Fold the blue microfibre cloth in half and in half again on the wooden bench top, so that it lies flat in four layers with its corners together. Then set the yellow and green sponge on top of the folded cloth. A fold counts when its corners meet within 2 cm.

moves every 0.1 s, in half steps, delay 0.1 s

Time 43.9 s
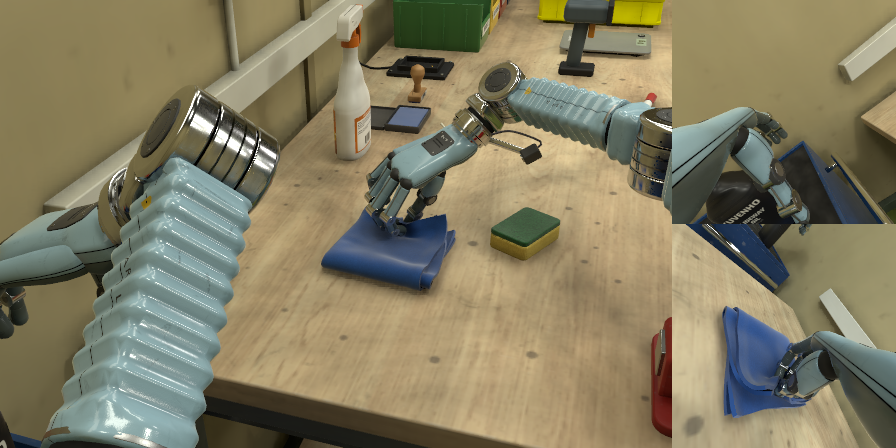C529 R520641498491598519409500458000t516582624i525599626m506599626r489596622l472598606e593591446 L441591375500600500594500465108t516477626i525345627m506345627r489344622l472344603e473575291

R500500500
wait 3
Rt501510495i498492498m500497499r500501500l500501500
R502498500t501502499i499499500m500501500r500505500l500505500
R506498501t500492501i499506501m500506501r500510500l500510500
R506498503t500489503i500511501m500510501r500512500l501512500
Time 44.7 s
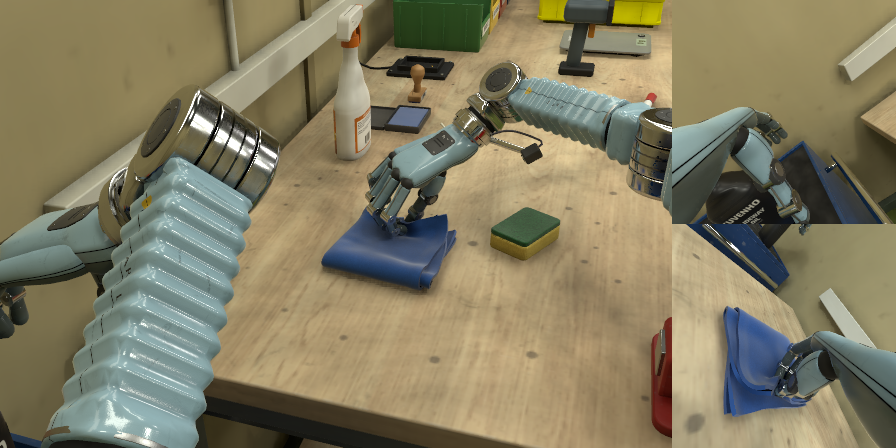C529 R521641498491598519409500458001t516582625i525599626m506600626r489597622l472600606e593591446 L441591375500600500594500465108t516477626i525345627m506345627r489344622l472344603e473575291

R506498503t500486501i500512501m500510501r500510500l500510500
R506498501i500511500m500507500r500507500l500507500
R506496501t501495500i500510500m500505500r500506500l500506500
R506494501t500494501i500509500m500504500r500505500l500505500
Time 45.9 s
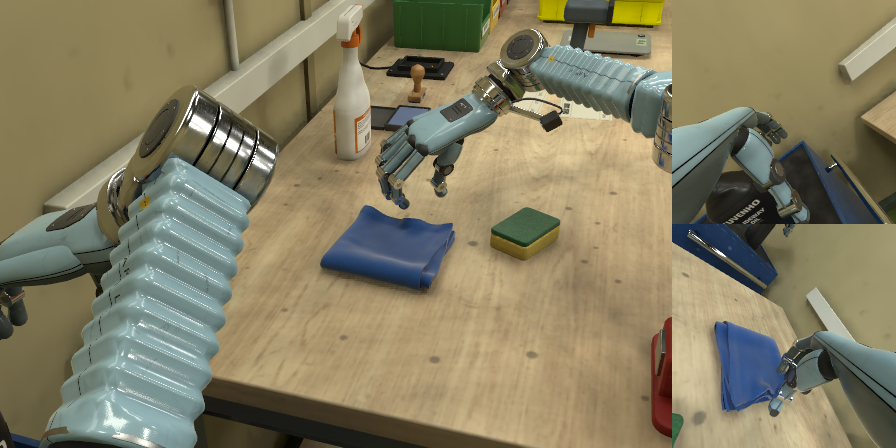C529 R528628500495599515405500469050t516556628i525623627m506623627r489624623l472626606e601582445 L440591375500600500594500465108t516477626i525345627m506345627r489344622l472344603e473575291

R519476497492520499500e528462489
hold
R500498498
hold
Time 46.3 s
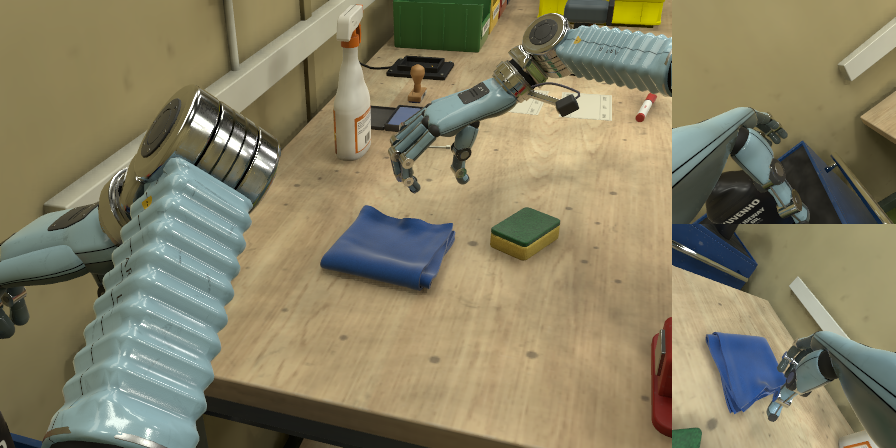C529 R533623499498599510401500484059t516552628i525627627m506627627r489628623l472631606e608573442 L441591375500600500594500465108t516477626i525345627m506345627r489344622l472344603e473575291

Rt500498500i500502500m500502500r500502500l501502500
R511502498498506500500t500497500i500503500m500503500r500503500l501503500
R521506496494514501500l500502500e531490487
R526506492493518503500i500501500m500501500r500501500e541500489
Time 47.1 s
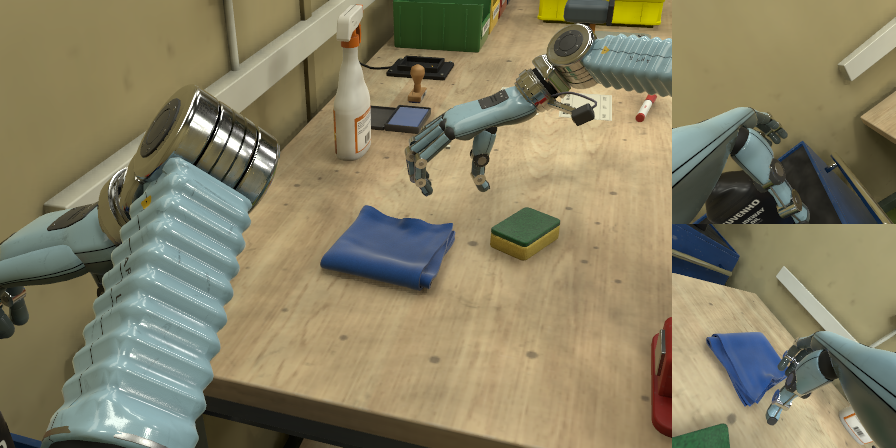C529 R540625498498600504400498502067t516547628i525631627m506631627r489632623l472635606e620574438 L441592375500600500594500465108t516477626i525345627m506345627r489344622l472344603e473575291

R540506493489530502500t500494499i500506500m500506500r500506500l500505500e553518475
R540506493489528502500t500499500i500501500m500501500r500501500l500502500e552526473
R542506491489528502500t500493499i500506500m500506500r500506500l500506500e548518472
R542508491489530502500t500498500i500501500m500501500r500500499l500502500e546514470
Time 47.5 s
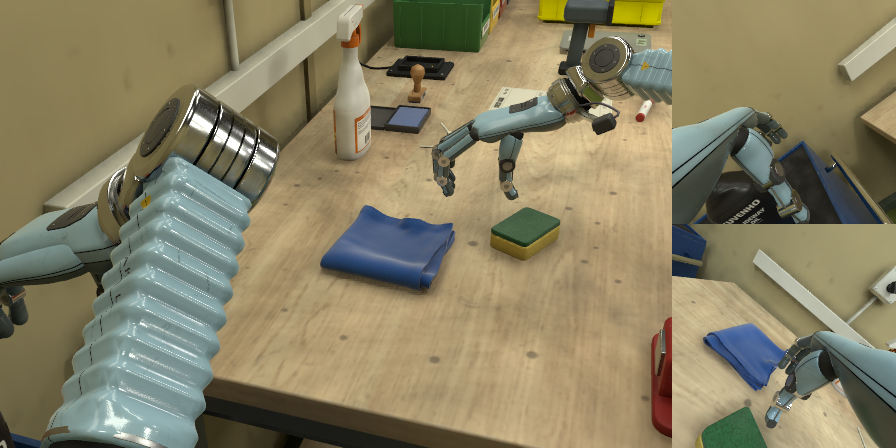C529 R550626496496600497403497526075t516544628i525636627m506635627r489636623l472639606e633577432 L441591375500600500594500465108t516477626i525345627m506345627r489344622l472344603e473575291

R542508493489530502500t500493499i500506500m500506500r500506500l501503501e539516473
R540508493489528502500t500498500i500501500m500501500r500501500l501502500e538514470
R542508493489528502500t500493499i500507500m500507500r500507500l501502501e536510470
R542506493489528502500i500505500l500502500e534510470
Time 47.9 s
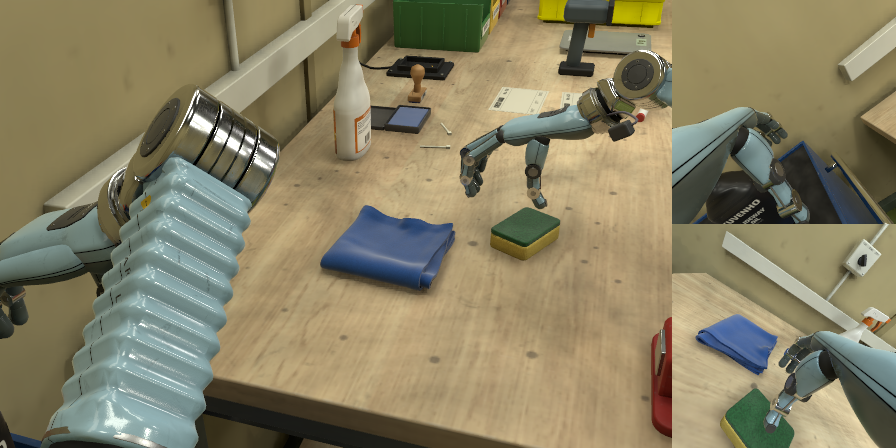C529 R560628494492599489413499550085t516538627i525640627m506640627r489641623l473644607e644581423 L441591375500600500594500465108t516477626i525345627m506345627r489344622l472344603e473575291

R530504493493522503500l500503500e524508478
R513502496l500503499
hold
hold
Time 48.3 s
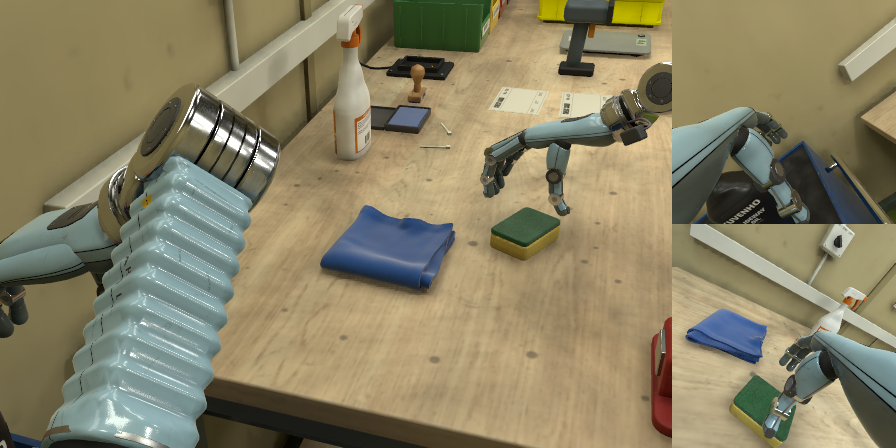C529 R565629493489598487421499561094t516534626i525645627m506645627r489645622l473647607e648582420 L441591375500600500594500465108t516477626i525345627m506345627r489344622l472344603e473575291

Rl500501500
hold
hold
R498498498
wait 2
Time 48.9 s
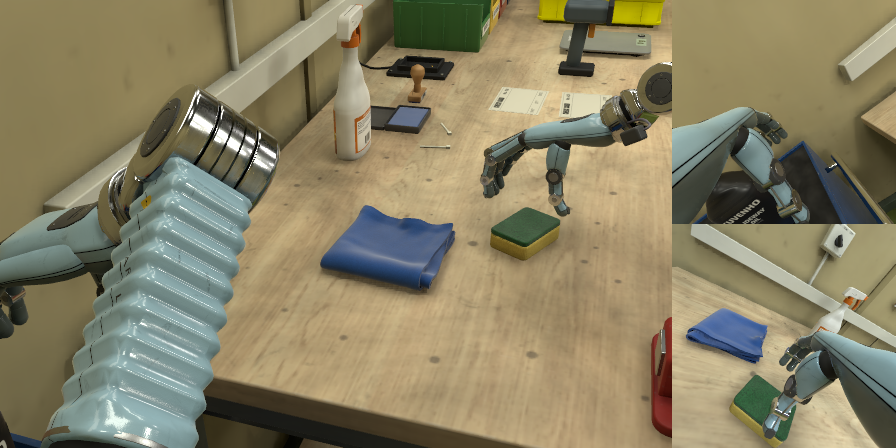C529 R565629493489598486420500561094t516534626i525645627m506645627r489645622l473649606e647582420 L441591375500600500594500465108t516477626i525345627m506345627r489344622l472344603e473575291

R500504500
R500526500e498530502
R500550500e498542502
R500560502e495534503
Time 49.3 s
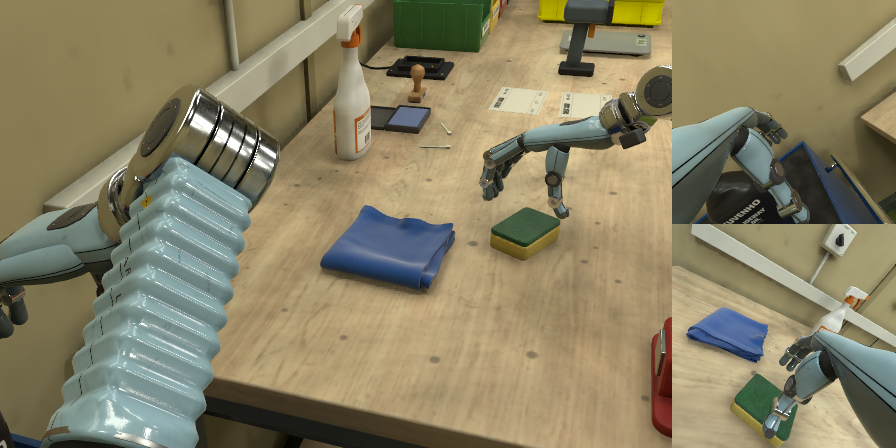C529 R565632493489599486420500560094t516534626i525645627m506645627r489645622l473649606e647584420 L441591375500600500594500465108t516477626i525345627m506345627r489344622l472344603e473575291

R500556500e496530501
R500534498
R500508500
hold
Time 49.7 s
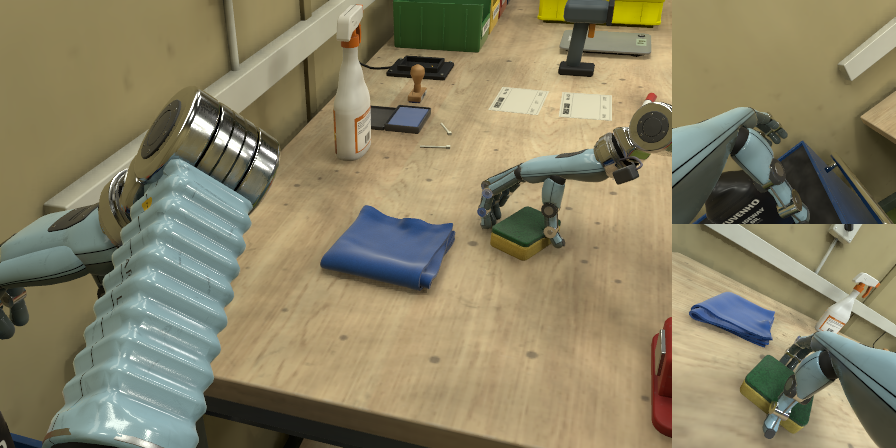C529 R565643493489598486420500560095t516534626i525645627m506645627r489645622l473649606e647591421 L441592375500600500594500465108t516477626i525345627m506345627r489344622l472344603e472575291

Rt500506501i500494500m500494500r500494500l500494500
Rt500512501i500488500m500488500r500488500l500488500
Rt500508501i500494500m500495500r500495500l500492499
Rt500503500r500495500l500495499
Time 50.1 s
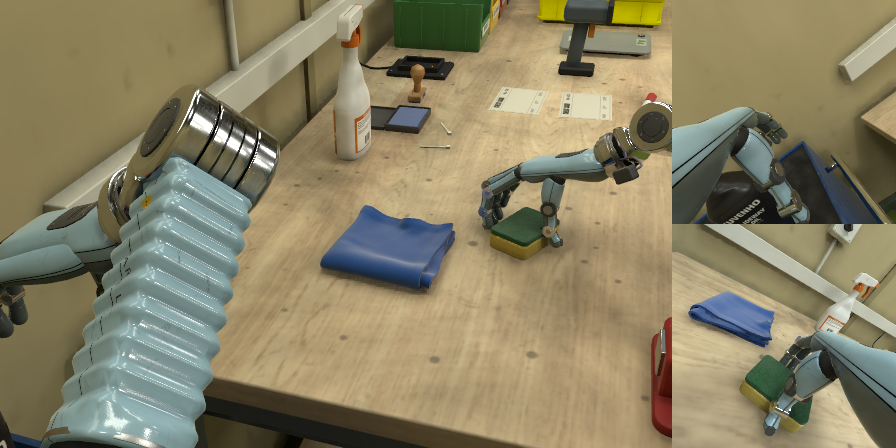C529 R565643494489599486420500561083t516539627i525639627m506639627r489639622l473641607e647591421 L441591375500600500594500465108t516477626i525345627m506345627r489344622l472344603e472575291

Rt500503500i500497500m500496500r500497500l500498500
Rt500502500i500497500m500498500r500494500l500495500
Rt500504501i500496501m500497500
Rt500501500i500499500r500496500l500496500
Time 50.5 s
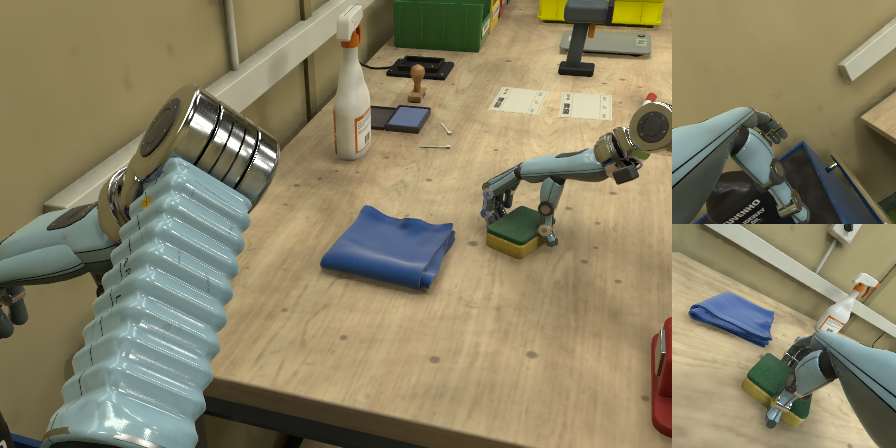C529 R565643493489599486420500560073t516545628i525634627m506634627r489633622l473635606e647591421 L441591375500600500594500465108t516477626i525345627m506345627r489344622l472344603e472575291

Rt500503500i500498500m500499500
Rt500504500i500497500m500498500
Rt500506500i500496500m500497500r500499500
Ri500496500m500497500r500498500l500499500
Rt500505500i500496500m500497500r500497500l500498500
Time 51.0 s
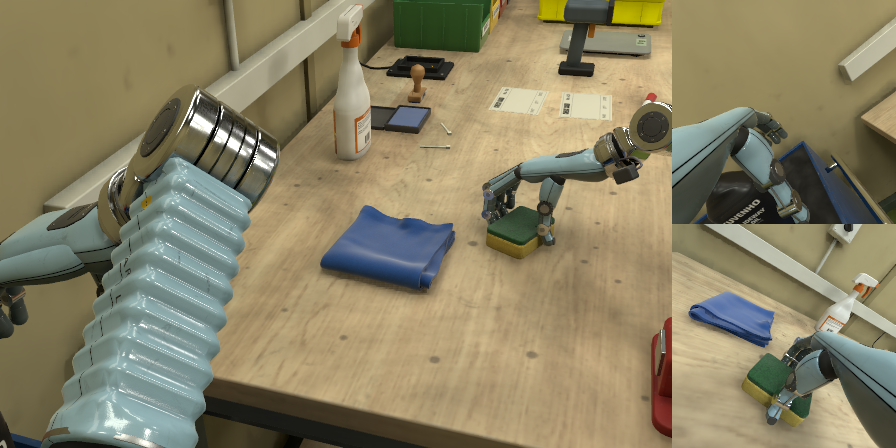C529 R565643493489599486420500560067t516549628i525631628m506633627r489629622l473631606e647591421 L441591375500600500594500465108t516477626i525345627m506345627r489344622l472344603e472575291

Rt500505500i500495500m500497500r500496500l500496500
R498496500t500505500i500495500m500497500
R490466498500498500500t500505500i500495500m500497500r500497500l500497500
R480436496500496500500t500505500i500495500m500497500r500497500l500497500
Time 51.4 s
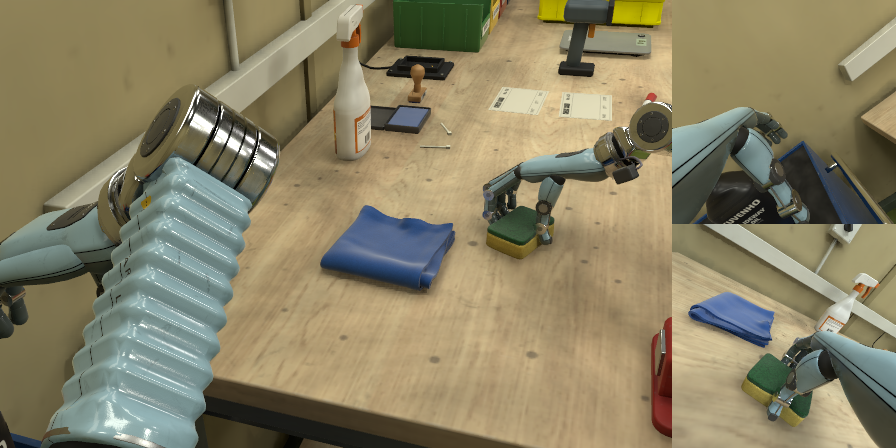C529 R564642493489598486420500560059t516553628i525628627m506629627r489626622l473628606e646589421 L441591375500600500594500465108t516477626i525345627m506345627r489344622l472344603e472575291

R465432494500490500500m500497500r500496500
R447442492500484500500t500505500i500495500m500497500l500498500
R426456493500478500500m500497500r500497500l500498500
R412468490500472500500t500505500i499495500m500497500r500497500
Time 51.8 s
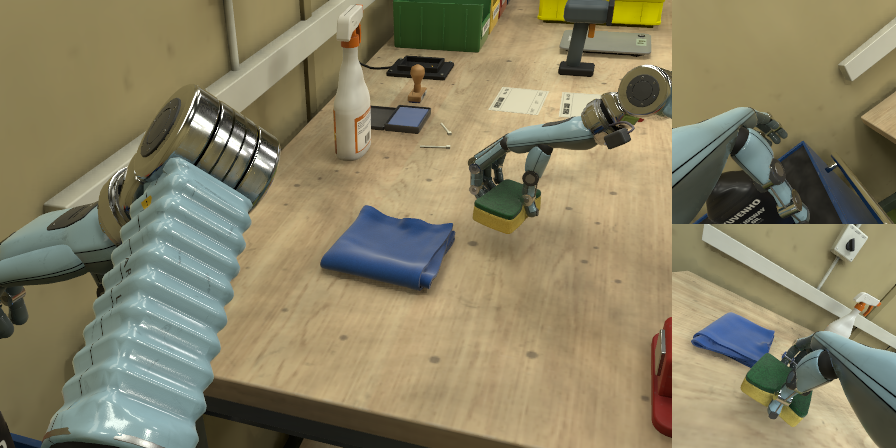C529 R557629492490598486416500554055t516555628i525626627m506626627r489623622l473625606e643585425 L441591375500600500594500465108t516477626i525345627m506345627r489344622l472344603e472575291

R406480489500468500500r500497500l500498500
R405490487500470500500t500505500m500497500r500497500
R403504487500470500500i500496500r500497500l500498500
R405514487500472502500
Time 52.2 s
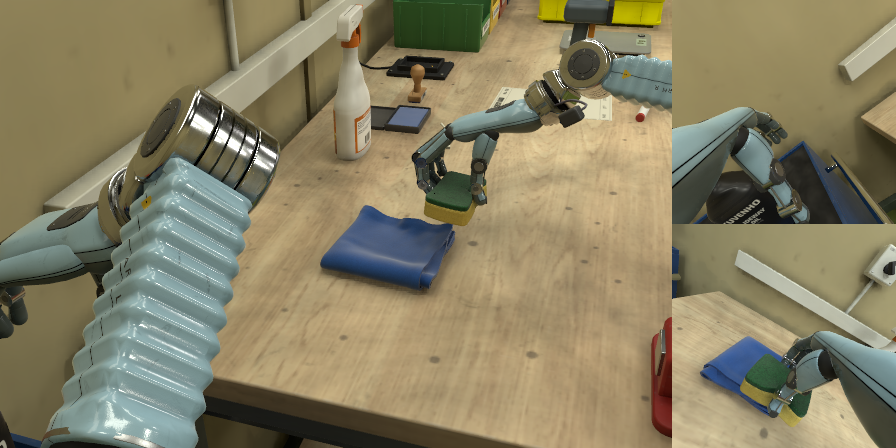C529 R536624490495598483406501534051t516556628i524624627m506624628r489621622l473623606e627582435 L441591375500600500594500465108t516477626i525345627m506345627r489344622l472344603e472575291

R420514492502476502500e426492529
R436512495502480502500r500498500e437510523
R442512494502484502500t500503500
R458510495502490500500i500498500
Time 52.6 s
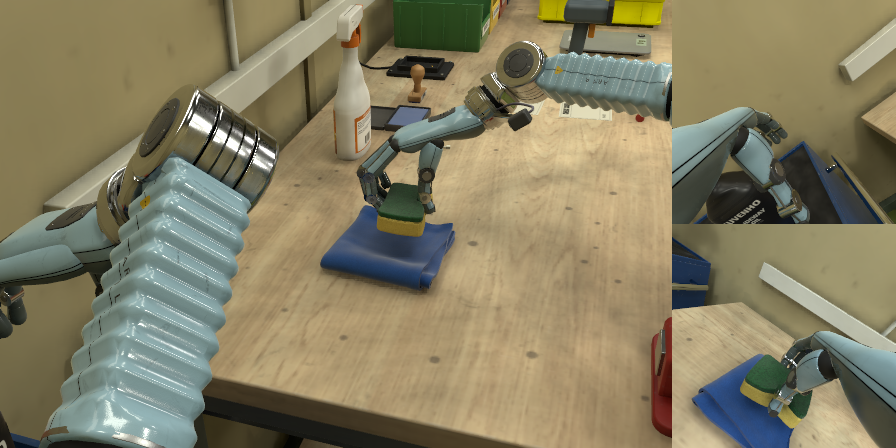C529 R519627488498598482401500514050t516557628i525623628m506624628r489620623l473621606e610580442 L440591375500600500594500465108t516477626i525345627m506345627r489344622l472344603e473574291

Rr500498500
Rt500502500
hold
hold
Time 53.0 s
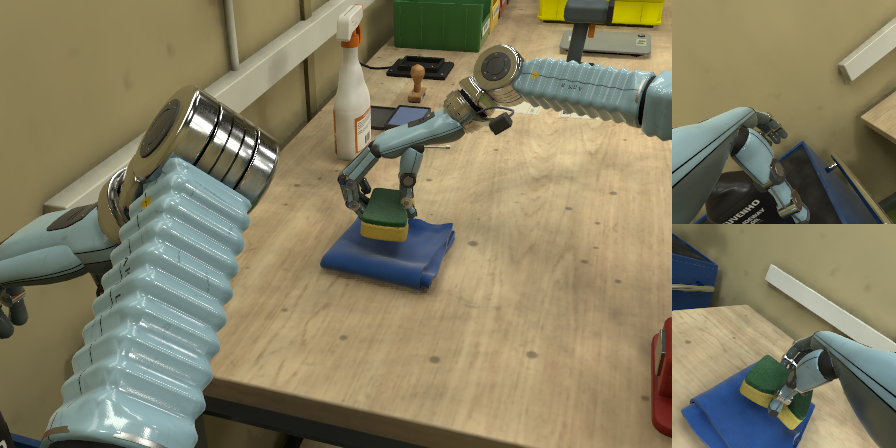C529 R513628487499599483400500509050t516557628i525623628m506623628r489620623l473621606e605582444 L441591375500600500594500465108t516477626i525345627m506345627r489344622l472344603e473574291

R498516500t500503500
R500532498
R500538498
R500534500
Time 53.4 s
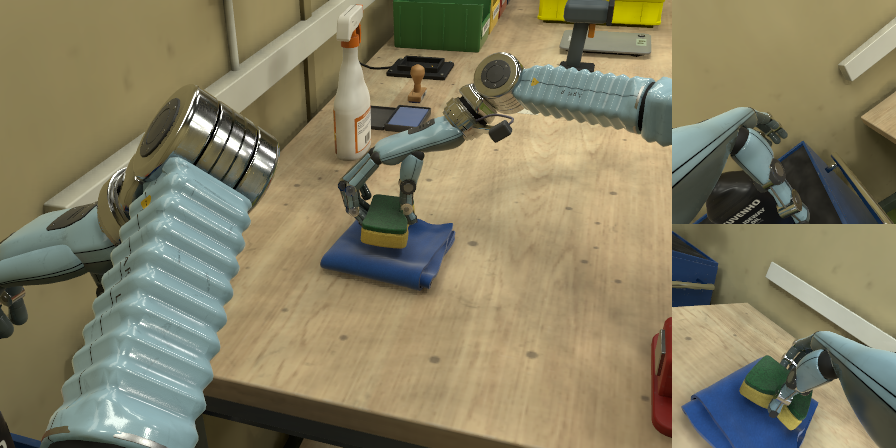C529 R514633487499598483400500510050t516556628i525623628m506623628r489620623l473621606e605585444 L441591375500600500594500465108t516477626i525345627m506345627r489344622l472344603e473574291

R500518500t500499500i500501500m500502500r500503500l500504501
Rt500492500i500507500m500507500r500510500l500511501
Rt500488500i500511500m500511500r500514500l500514500
R500500498t500489500i500509500r500512499l500508499
